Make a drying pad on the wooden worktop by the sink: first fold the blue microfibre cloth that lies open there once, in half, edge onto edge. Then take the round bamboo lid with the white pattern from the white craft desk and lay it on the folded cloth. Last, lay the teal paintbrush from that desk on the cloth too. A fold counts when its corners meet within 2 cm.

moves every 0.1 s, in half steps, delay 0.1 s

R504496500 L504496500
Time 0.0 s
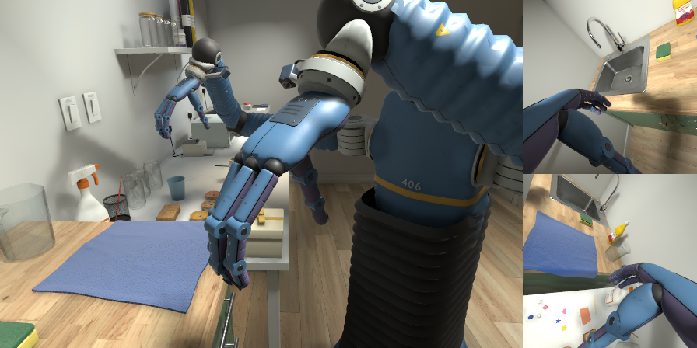C521 R442551485500600500424500436116t515473639i523611642m506611642r489611637e473570599 L501545324500600500577500564116t515527639i523389642m506389642r490388637e624551309

hold
Rr500488501
R502496499r499450491 L502498499
Ri501500500r500428464
Rr502439437
Rr502471445
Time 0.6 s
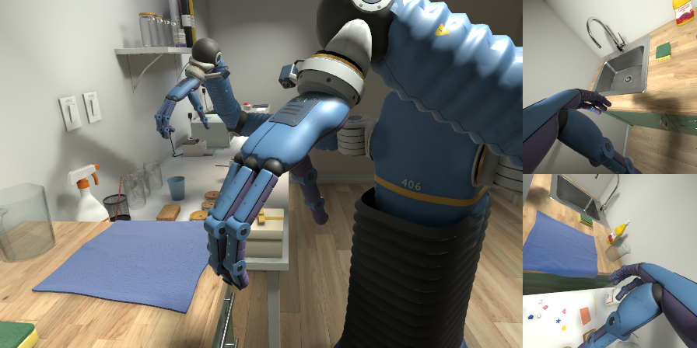C521 R442551485500600500424500436116t515473639i523611642m506611642r489560626e473570599 L501545324500600500577500564116t515527639i523389642m506389642r490388637e624551309

hold
hold
Rr500500498 L503496501
R498498492t500503501i500496500m500496500 L500500509500498500500t500497501i500504500m500504500r500504500
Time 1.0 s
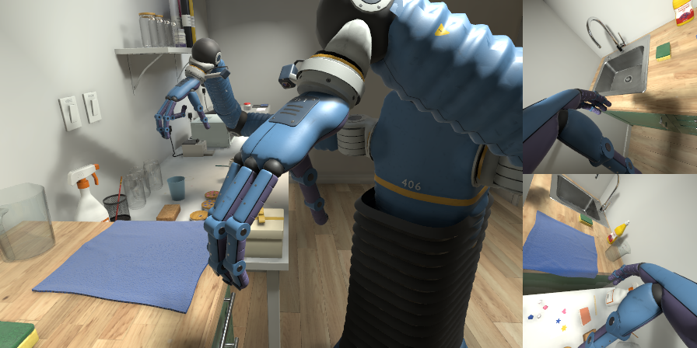C521 R442551485500600500424500436116t515473639i524611642m506611642r491531572e473570599 L501545324500600500577500564116t515527639i523389642m506389642r490388637e624551309

R491500480500498500500t500506502i500493500m500493500 L494504520500496500500t500494502i500507500m500507500r500507500
R476506463t500509502i500491500m500491500 L484510541500492500500t500491502i500509500m500510500r500509500
R464512446502496499500t500508502i500491500m500490500 L472516559502486499500t500490501i500510500m500510500r500510500
R456516432502494499500t500509501i500490500m500490500 L464522574502482499500t500491502i500510500m500510500r500510500
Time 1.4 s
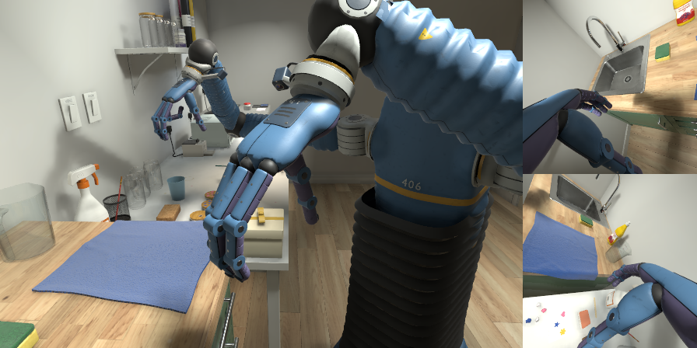C521 R439552481501600500424500435111t515478640i524604642m506604642r491531571e471571595 L499547328500600500574500567110t515521641i523396642m506396642r490395637e621552310

R450516422502494499500t500507503i500489500m500489500 L460526585502482499500t500492502i500511500m500510500r500511500e431498527
R449516418502494499500t500509501i500489500m500489500e462516418 L460524589502480499500t500490501i500511500m500511500r500511500e438476529
R449516418501494502500t500510500i500489500m500489500 L460524589502480499500t500488500i500511500m500511500r500511500e443456535
R448512421501494502500t500510498i500490500m500489500e472508425 L462516588500480500500t499495499i500510500m500511500r500511500e448438540
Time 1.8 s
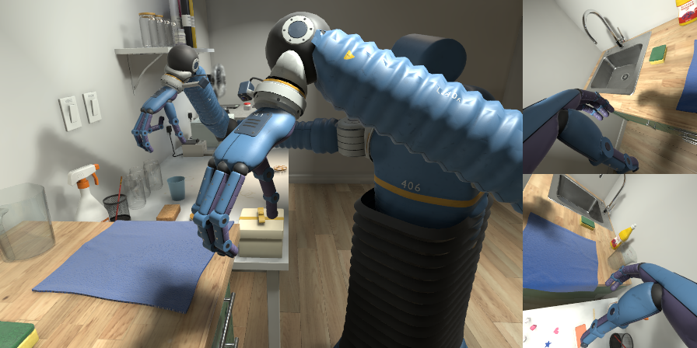C521 R427557463503600502427503431082t515491644i524588642m506589642r491531571e461574575 L489554347501600502563497577080t515507643i523412642m506411642r490411637e606546317

R450518422500494500500t500507499i500489500m500489500e470520417 L462526590502480499500t499497500i500510500m500511500r500511500e446438540
R446530417502494499500t500506498i500489500m500489500 L459536587504480498500t500496498i500511500m500511500r500511500e443442548
R444514416501494502500t500506499i500489500m500489500 L454518587503480501500t501493499i500511500m500511500r500510500e437442555
R449514418501494502500t500505501i500489500m500490500 L460520589503480501500t500494500i500511500m500511500r500510500e436450558
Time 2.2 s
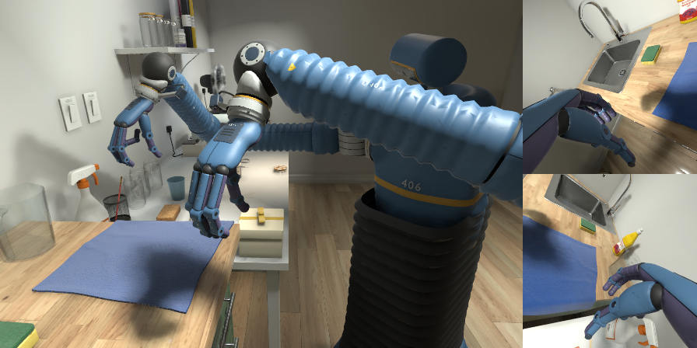C521 R416561448503600503430504429063t515499643i524576642m506576642r491531571e457576562 L481559364502600503553496585065t515503643i523423642m506424642r490423637e598536324

R450518420500494500500t500507501i500490500m500490500 L462530590502482499500t500493501i500511500m500510500r500510500e433456564
R450520422500494500500t500510501i500495500m500495500 L461524586502482499500t500491501i500505500m500505500r500505500e434446572
R450528426501494502500t500511501i500496500m500496500 L462534584502480499500t500490501i500504500m500504500r500504500e434460572
R454540433501494502500t500511501 L464542574503480501500t500489501e434492562
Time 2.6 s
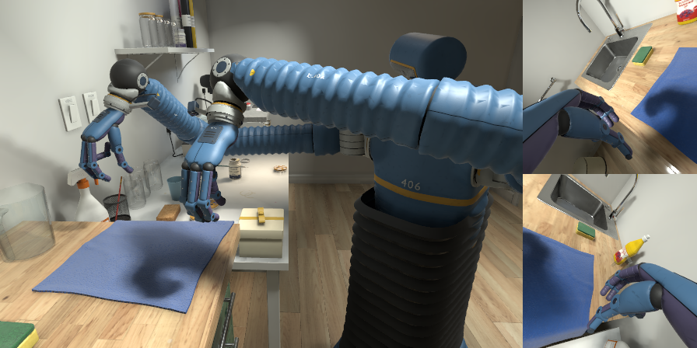C521 R405566431504600504434506425043t515507644i524564642m506564642r491531571e453577545 L472565382502600505540495591043t515494644i523436642m506436642r490435637e586525336

R461552439500494500500i500499500m500499500 L471554566503480501500t500489501e433522551
R469560453500494500500t500511501i499494498m500494498r500500498 L478562552502482499500t500490501i499506498m500503499e440536541
R479556464501496502500t499500500i499500500m500499500r501500500 L484558541500484500500t500500499i500501500m501500500e452534533
R487542477501496502500t500501499i500501500 L490542527500490500500t500500499i500499500m500499500e464520528
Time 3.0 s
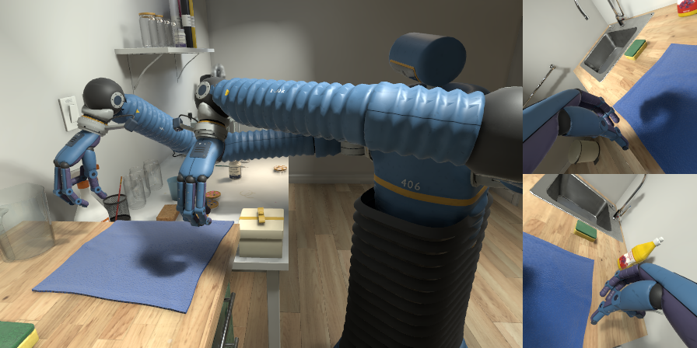C521 R396576419505600505437507423028t515518645i524561642m506562642r491531570e452579533 L464576396502600506527493596027t515481645i523439642m506439642r490437637e574525347

R495522485t500506500i500499500m500499500r501500500 L497526517500494500500t500499499e477506522
R499508494t501524500i499490497m500491496r500501497 L501508506t500498500e488502512
Rt500501500i500501500m500501500r499500500 Le490508507
Rt500493499
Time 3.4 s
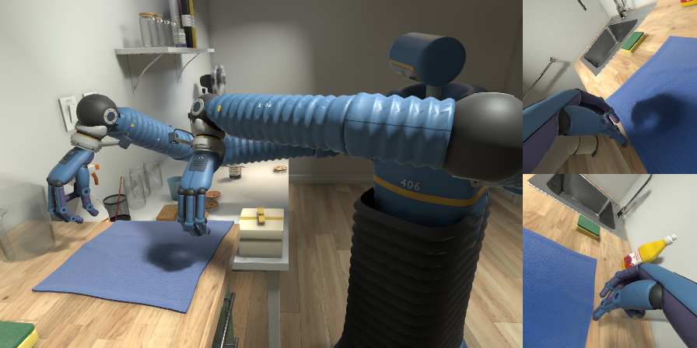C521 R394583415504600505438507421007t515533645i523555640m506555640r492532569e453582531 L462583400502600506521494598025t515478644i523438642m506438642r490437637e570526350

Ri501507502 L503498501
hold
R503494501
hold
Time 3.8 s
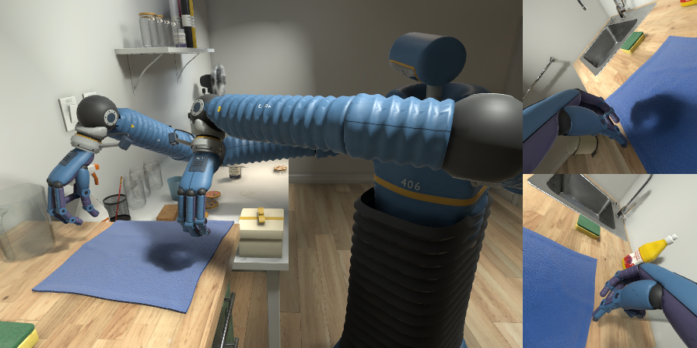C521 R393584415504600505438507421025t515522644i524562642m506562642r491531571e453582531 L462584400502600506521493598026t515479644i523438642m506438642r490437637e570526350

R504492500 L504494500
R507490501 L506492499
hold
hold
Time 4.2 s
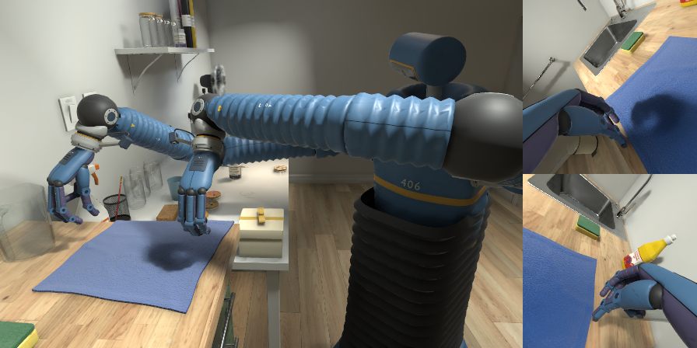C521 R394583415504600505438507421025t515522644i524562642m506562642r491531571e453582531 L463583400502600506521493597026t515479644i523438642m506438642r490437637e571526350

hold
R502508499 L502510499
R502522499 L502524499
R502540499 L502540499e489524501
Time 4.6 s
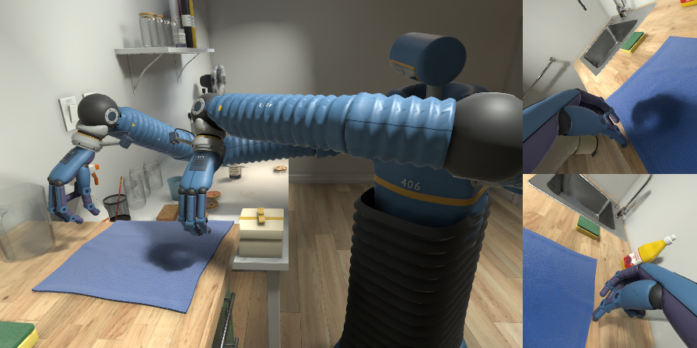C521 R394583415504600505438507421025t515522644i524562642m506562642r491531571e453582531 L463584400501600506521493598026t515479644i523438642m506438642r490437637e570526350

R499550498 L500550500e487528501
R499552498 L501552502503498501500e487532500
R502546499 L502546499e485534500
R504532500 L504534498
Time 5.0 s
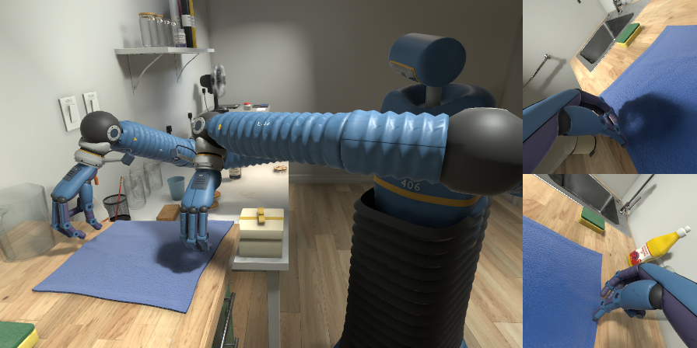C521 R393594415504600506438507421025t515522644i524562642m506562642r491531571e453587533 L462594401502600507521493598026t515479644i523438642m506438642r490437637e569531349

R504528500 L504528500
R503518501 L503518501
R503510501 L503512501
L504506500
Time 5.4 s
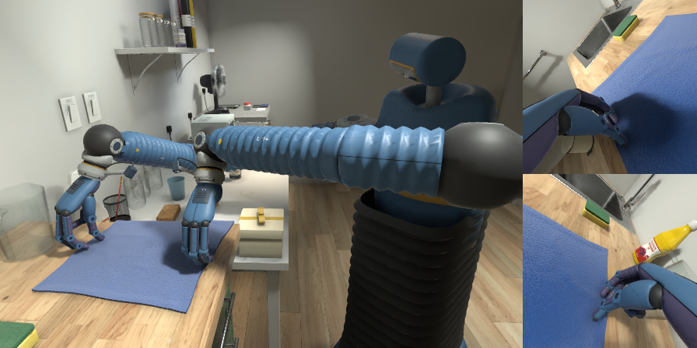C521 R393601415504600505438507421025t515522644i524562642m506562642r491531571e454590535 L462601400501600508520492598026t515479644i523438642m506438642r490437637e568535348

R502506499
Li500499501
R502504499t500499500m501501501 Lt499501500
Rt500499500
R503506501 L503506501i501499501m500499501
R503508501t499499500 L503510501
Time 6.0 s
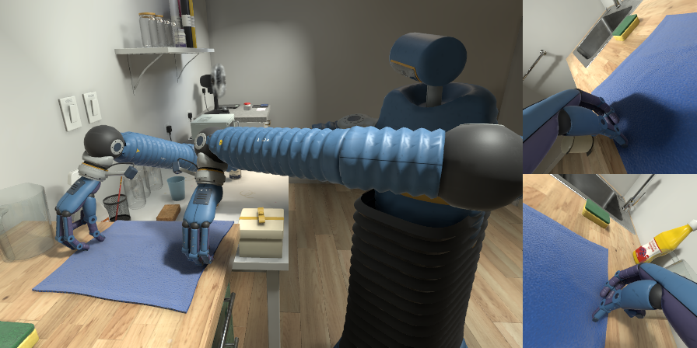C521 R393601415504600505438506421025t515521644i524561642m507561642r491531571e454590535 L462601400501600508520492598025t515479644i523439642m506439641r490437637e568535348

Ri500501501m500502501 Li501498501
L503510501
R502510499t500498500 Lm501498502
Ri500502501 Li500497502
hold
Rt500499500 Li500496502m500498502
Rt500501500i501500501m500499501 Lt499498500i500500501m500501501r500502500
Rt500505500i500496500m500495500 Lt500495500i500505500m500505500r500505500
hold
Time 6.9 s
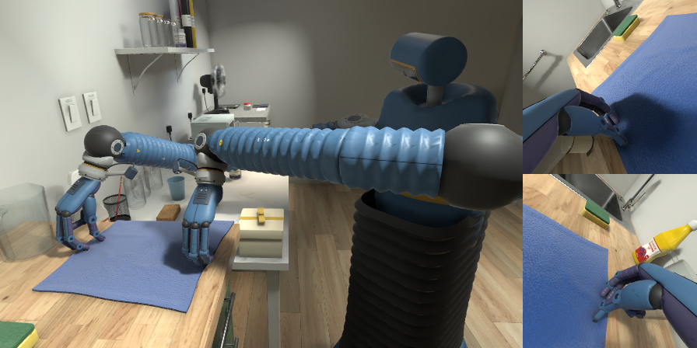C521 R393601415504600505438506421024t515521644i524560642m507559642r491531571e454591535 L462601400501600507520493598023t515479644i523441642m506441642r490439637e568535348

Rt500505500i500495500m500495500 Lt500495500i500505500m500505500r500505500
R503508501t500501500i500496500m500496500 Lt501500500i500504501m500504501r500505500
Ri500496500m500496500 Lt500501500i500504501m500504501r500505500
Ri500496500m500496500 Li500504500m500504500r500505500
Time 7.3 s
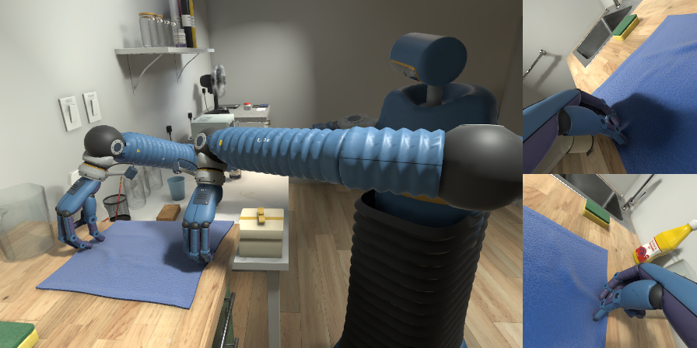C521 R394601415504600505438507421017t515522644i523554642m507554642r491531571e454590535 L462601400501600508520492598016t515478644i523448642m506447642r490445638e568536348

Ri500497501m500496501 Li500505500m500505500r500505500
Ri500497501m500496501 Li500504500m500504500r500505500
Ri500496500m500495500 Li500504501m500504501r500505500
Ri500495500m500495500 Li500504501m500504501r500505500
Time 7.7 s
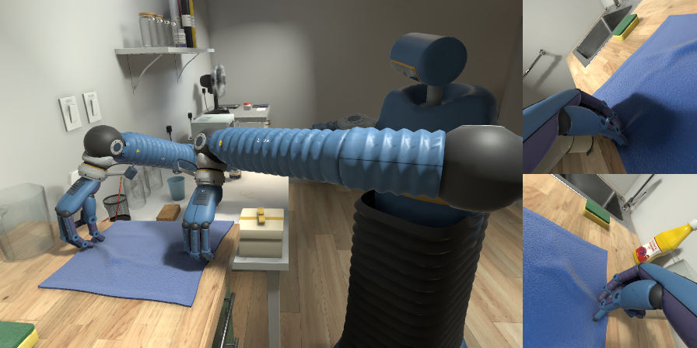C521 R394601415504600505438507421012t515522644i523549642m506549642r491531571e454590535 L462601400501600508520492598011t515479644i523454642m506453641r490451638e568536348

Ri500496500m500495500 Li500504500m500504500r500505500
Ri500496500m500495500 Lt500492500i499503498m500502499r500505500
Ri500496500 Lt502471498i497511493m499506496
Rt501519500i498493497m499493496r500500498 Lt503452492i494519488m499510494
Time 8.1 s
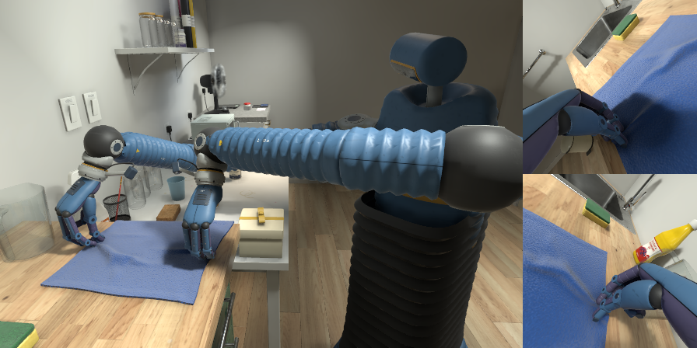C521 R394601415504600505438507421006t515522644i523544642m507542642r491531571e454590535 L462601401501600508520492598005t515478644i522459641m506458641r490457638e568536348

Rt503540495i495486492m498486490r500500496 Lt504446489i494521487m499511494
R502508499500500500500t504556489i493481488m498481486 Lt505447488i493522487m499512494
Rt505553488m498481487r500501496 Li492523487m498513494
Rt505552488i495485491r500501496 L503510497
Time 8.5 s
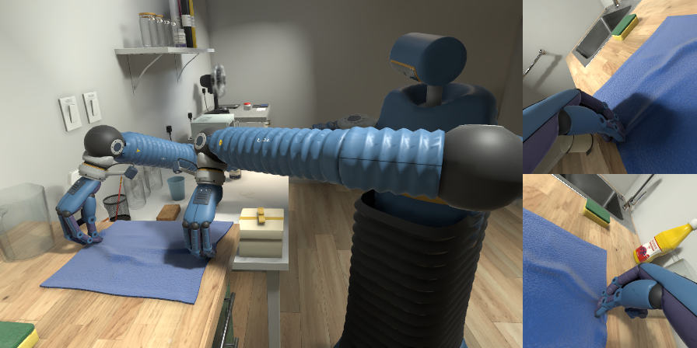C521 R394601415505600505438507422000t514530645i521537639m506540640r491532566e454590535 L462601401501600508520492598000t514472644i522460641m507459641r490458638e568536348

Rt505551487 Lt505447487m498513493
Rr500501497
Rt505552487r500501497
Ri493484490r500501497
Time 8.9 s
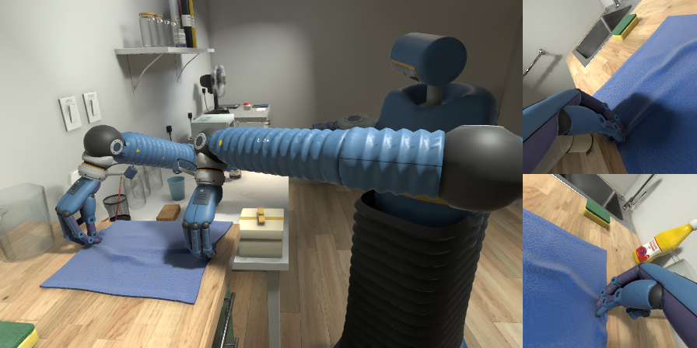C521 R394601415505600506438507422000t514530645i522537640m506540640r491533562e454590534 L462601401501600508520492598000t514472644i523460641m505460641r490458638e568536348

R502504499r500501497 L504504498
R503496501 L504496498
R502482504r500502498 L504482500i492522486
R503466505t505551486 L506464504
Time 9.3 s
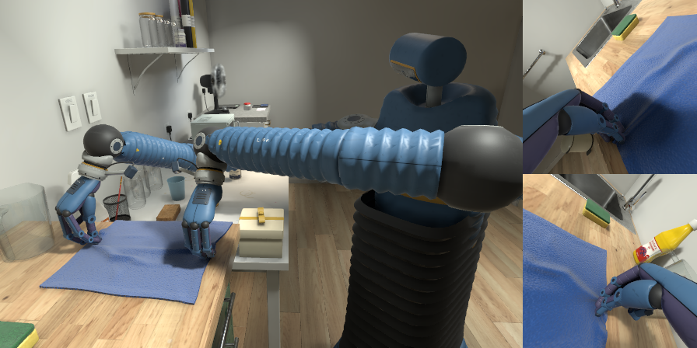C521 R394600415505600506439507422000t514531645i523537640m506541641r491534559e454590535 L462600401501600508520492598000t513471644i523460641m505459641r490458638e568535348

R504456505 L507456506
R507460506m498478486 L507462506e493482514
R503476503 L504476505
R501488502t505551486 L503488501
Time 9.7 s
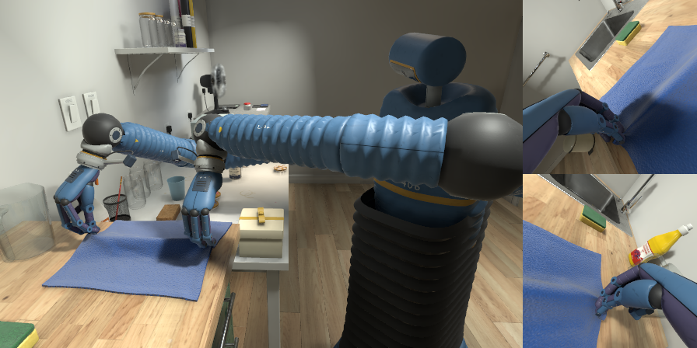C521 R394593416504600505438507422000t514533644i523538640m506542642r491536558e453586535 L463593402501600508520492598000t513471644i523460641m505459641r490458638e569531350

R502498499m498477484
hold
Rt506550486
hold
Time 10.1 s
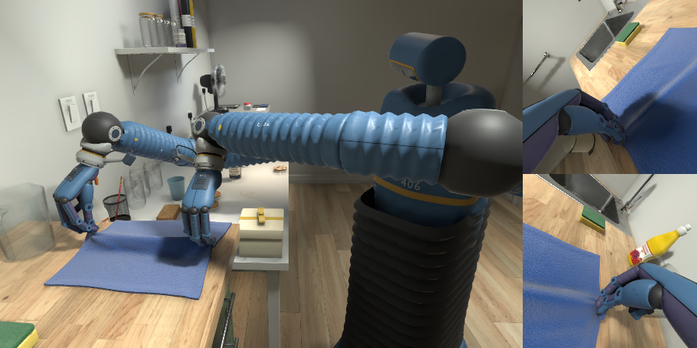C521 R394593416504600505438507421000t514533644i523538640m506542642r491536558e453586534 L462593402501600508520492598000t513471644i523460641m505459641r490458638e569531349

hold
Rt506550486
R502500499
hold
Rt506550486
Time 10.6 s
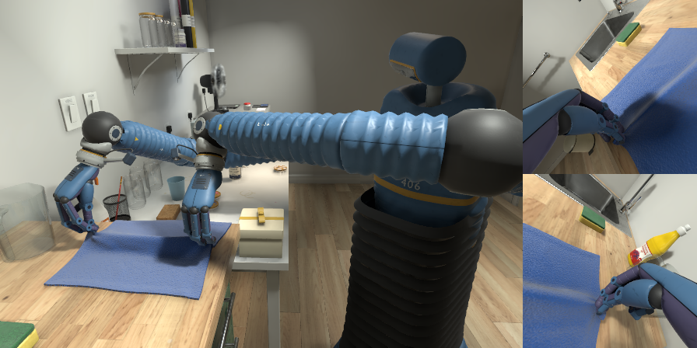C521 R394593416504600505438507421000t513535643i523538640m506543643r491536558e453587535 L463593402501600508520492598000t513471644i523460641m505459641r490458638e569531349

Rt506546486m498479485 L504498500
Rt506545485
Rt505545485
Rt500489500i500506501m501503499r500499502
